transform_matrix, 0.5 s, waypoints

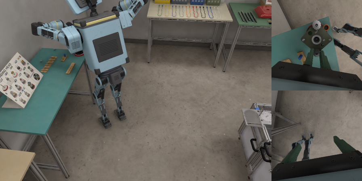R 330 -332 992, -1 1 -100, 0 -100 -1, 110. L 358 150 948, 0 0 -100, -95 -31 0, 21. Base. Camera -1572 639 2107, 61 -38 -70, -55 -84 -2
right matrix: 1.000 0.000 -0.005 0.330 0.000 -1.000 0.012 -0.332 -0.005 -0.012 -1.000 0.992; gripper: 0.110
left matrix: 0.306 -0.952 -0.001 0.358 -0.952 -0.306 -0.001 0.150 0.001 0.001 -1.000 0.948; gripper: 0.021
base: 0.000 0.000 0.000

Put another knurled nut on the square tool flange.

left matrix: 0.301 -0.954 -0.001 0.359 -0.954 -0.301 -0.001 0.151 0.001 0.001 -1.000 0.948; gripper: 0.036
